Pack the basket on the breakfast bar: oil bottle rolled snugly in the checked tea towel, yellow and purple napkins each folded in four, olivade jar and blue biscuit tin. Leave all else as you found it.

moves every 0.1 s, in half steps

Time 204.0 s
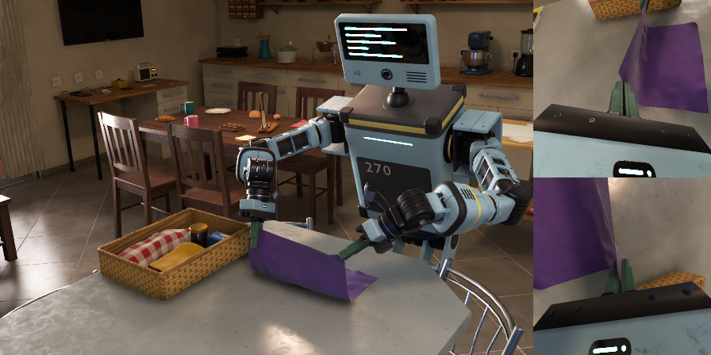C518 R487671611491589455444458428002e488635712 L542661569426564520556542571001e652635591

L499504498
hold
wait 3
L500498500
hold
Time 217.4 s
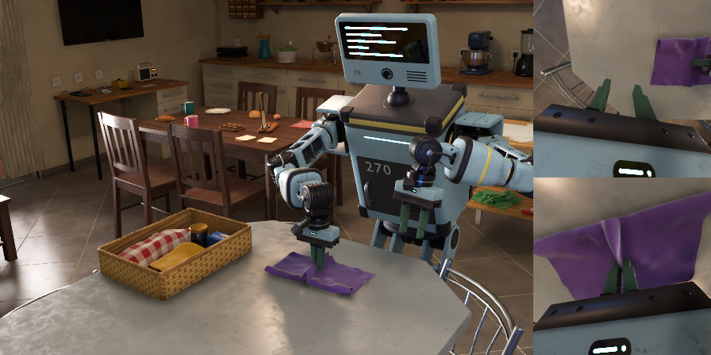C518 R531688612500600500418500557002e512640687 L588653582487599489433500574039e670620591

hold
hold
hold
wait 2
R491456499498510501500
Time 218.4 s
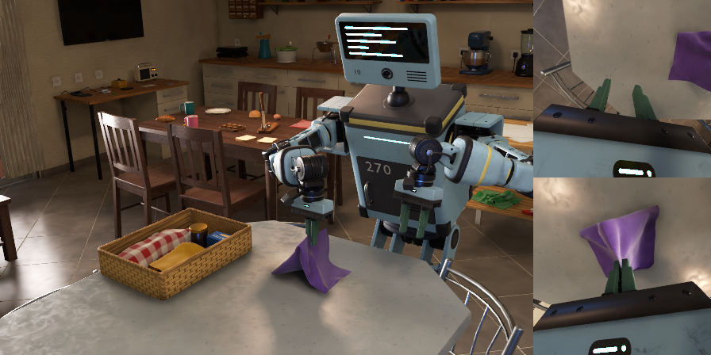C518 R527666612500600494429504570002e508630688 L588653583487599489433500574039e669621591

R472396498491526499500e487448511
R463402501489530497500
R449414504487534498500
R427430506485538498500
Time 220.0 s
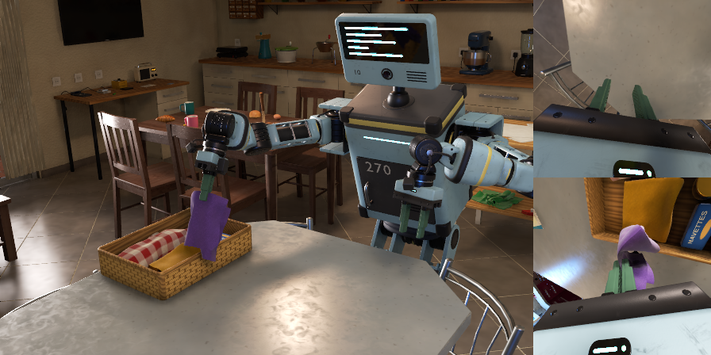C518 R450638622476589460535546582002e488620711 L588653582487599489433500574039e670620591

R396500516483540499500e500488500
R426502511487530500500
R459498504494516502500
R485498500498506501500
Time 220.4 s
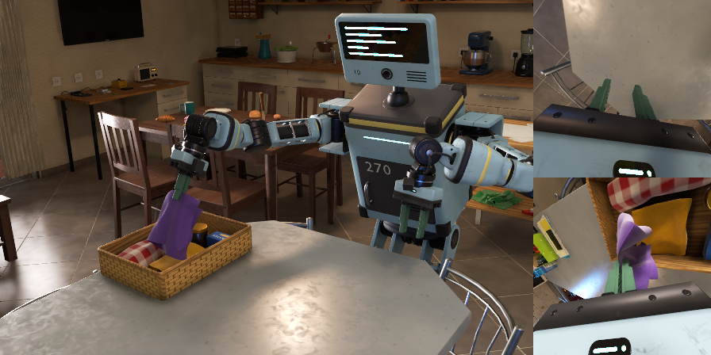C518 R433639625468585458552553568002e488618710 L588653582487599489433500574039e669620591

hold
hold
hold
hold
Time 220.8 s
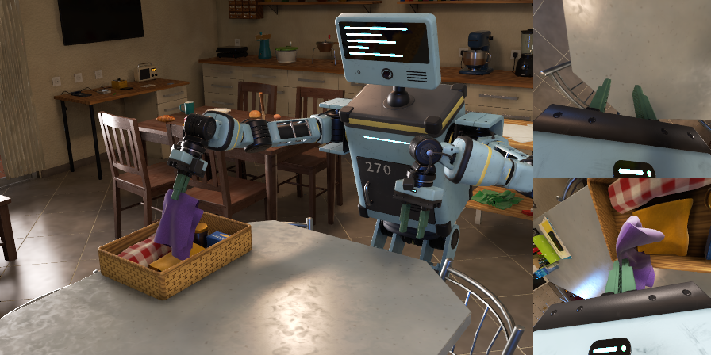C518 R433638625468585458552553567002e489617710 L588653582487599489433500574039e669620591

hold
hold
hold
hold
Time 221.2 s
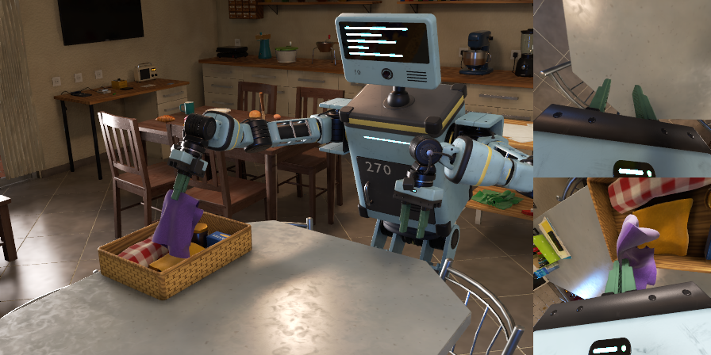C518 R433638625468585458552553567002e489617710 L588653582487599489433500574039e669620591

hold
hold
hold
hold
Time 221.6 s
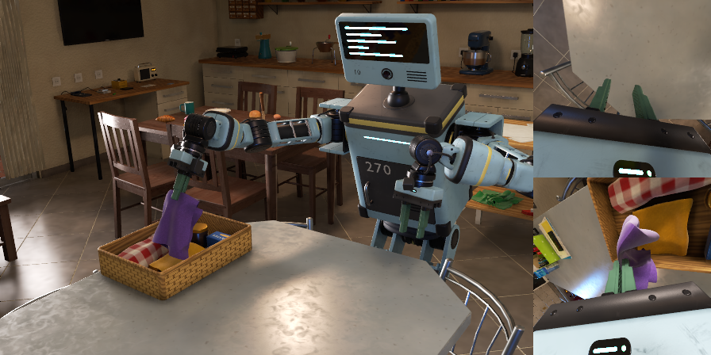C518 R433638625468585458552553567002e489617710 L588653582487599489433500574039e669620591

hold
hold
hold
hold
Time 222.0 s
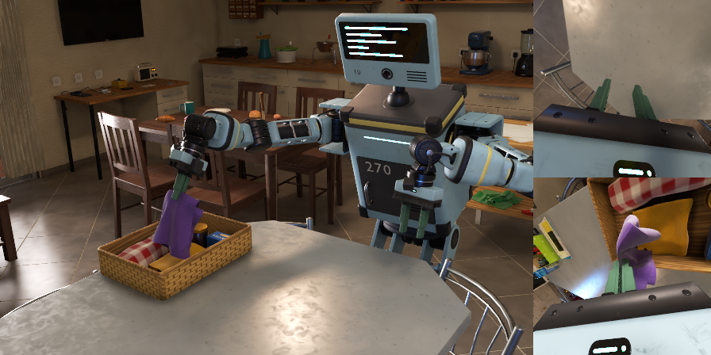C518 R433638625468585458552553567002e489617710 L588653582487599489433500574039e669620591

R486534481494500506500
R472568463488500510500
R467586456488500510500
R471580461488500508500
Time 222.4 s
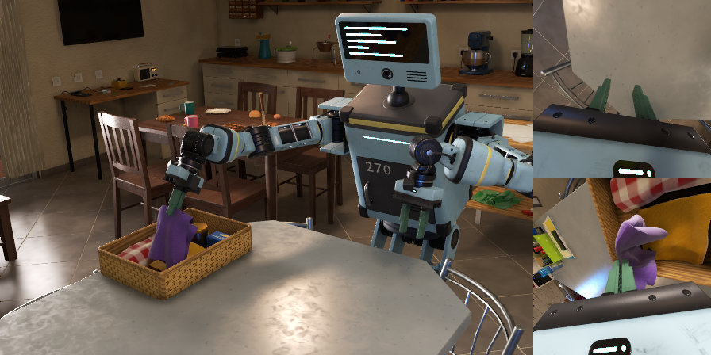C518 R428650619464581453549559564002e491623707 L588653582487599489433500574039e669620591

R491574486497500503500
R511564515505500496500
R526556536510500493500
R531552545513500489500
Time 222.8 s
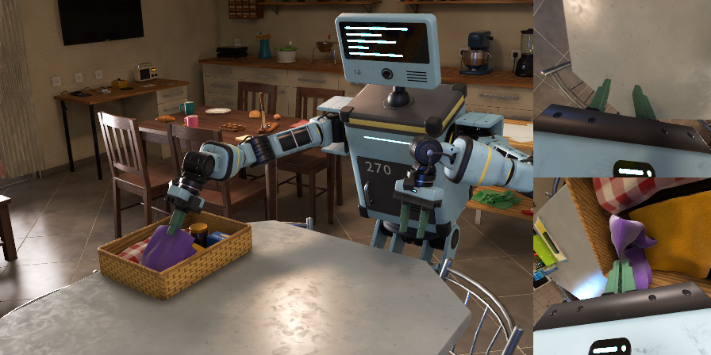C518 R430664620464582455550557565002e490631710 L588653582487599489433500574039e670620591

R535548546515500487500e482524541
R535546544515500487500e484518536
R535546546515500487500
R535546546515500487500
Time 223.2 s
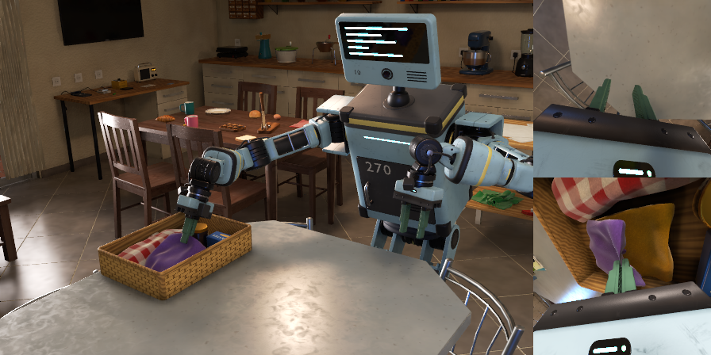C518 R437675630472589464555545570002e486637718 L588653582487599489433500574039e670621591

R535544546515500489500
R534540542515500489522
R525516534512500490500
R518488524508500493540
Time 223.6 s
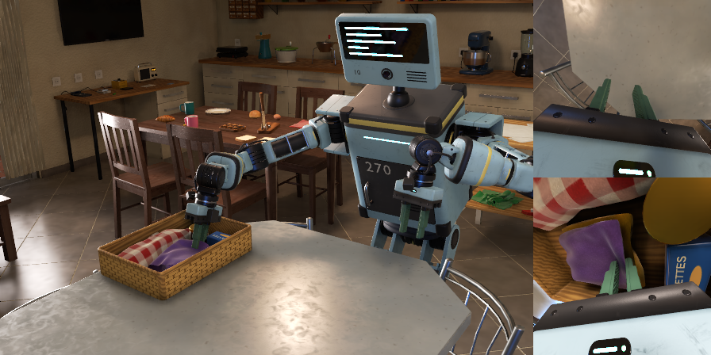C518 R444682639479594474558534574020e485641724 L588653582487599489433500574039e669621590

R514474519506500494500
R514472517506500494531
R511470515507502496500
R511466513507500496500
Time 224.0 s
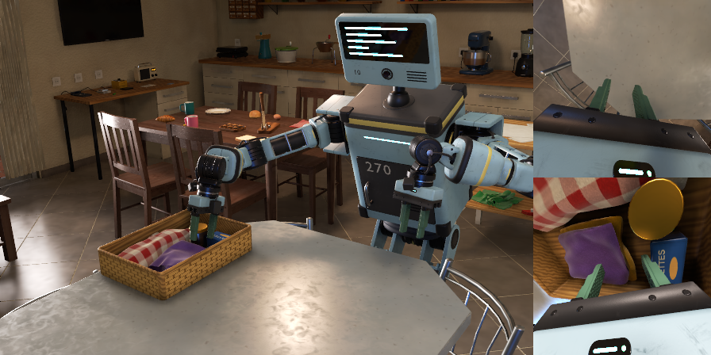C518 R447676643483596478559528576066e483638725 L588653582487599489433500574039e669620591

R510444512508500493500
R507420508510500493500e499448477
R506406506512500492500
R506410506512500490500
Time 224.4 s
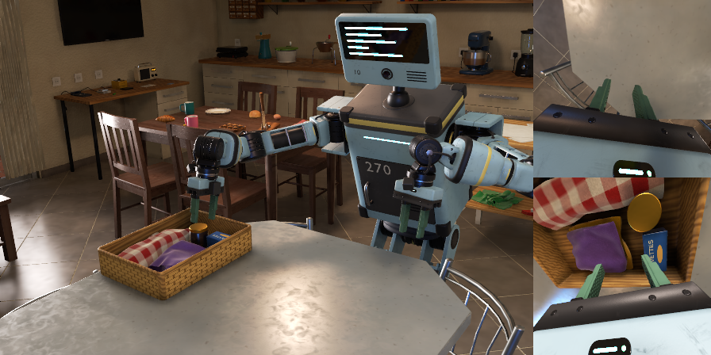C518 R449660645488598485560519578066e483629721 L588653582487599489433500574039e669620591

R504438505508500493500
R501466504505500496500
R499488503
R500494500
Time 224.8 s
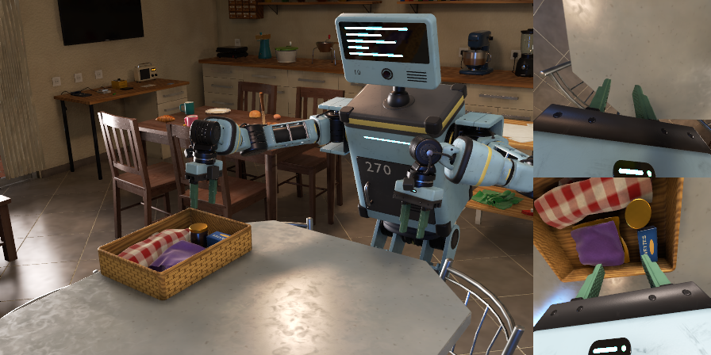C518 R449651646492599489561514578066e485623717 L588653582487599489433500574039e669620591

hold
hold
hold
hold
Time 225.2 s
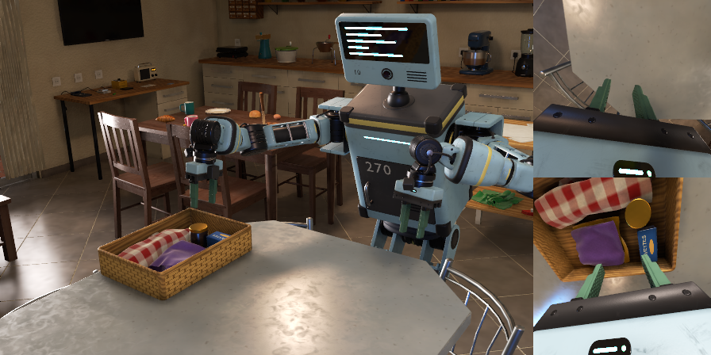C518 R449651646492599489561514578066e485623717 L588653582487599489433500574039e669620591

hold
hold
hold
hold
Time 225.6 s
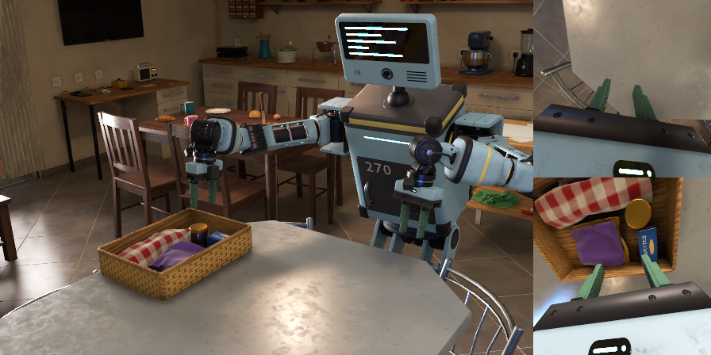C518 R449651646492599489561514578066e485623717 L588653582487599489433500574039e669620591

done
